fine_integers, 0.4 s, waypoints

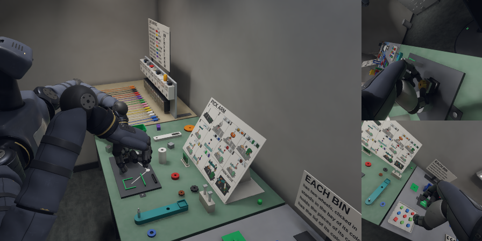R 420 -301 364, 0 0 -100, 98 19 0, 23, tips 14 21 124, 15 74 125, 6 43 74, -10 40 66, -21 39 59. L 377 212 43, 28 -12 -95, 31 95 -3, 7, tips 18 -31 106, 18 -61 108, 6 -45 65, -10 -43 57, -22 -42 52. Base. Camera 426 -872 788, 17 87 -47, 98 -18 1
42037,-30087,36375,-19946,-24256,-35,2276,1448,2072,12414,1476,7363,12507,636,4333,7402,-983,3992,6572,-2107,3870,5926,37668,21152,4288,4339,28076,-1033,675,1757,-3120,10635,1810,-6121,10774,648,-4470,6462,-1028,-4259,5733,-2199,-4160,5211,0,0,0

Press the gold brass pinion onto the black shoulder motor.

42059,-30069,36377,-19946,-24256,-29,2317,1457,2058,12415,1475,7332,12506,630,4368,7344,-989,3996,6567,-2078,3860,5923,37787,21260,3589,4334,28054,-1032,328,1757,-3220,10635,1910,-5621,10574,650,-4469,6472,-1046,-4245,5694,-2183,-4155,5175,3,2,-2
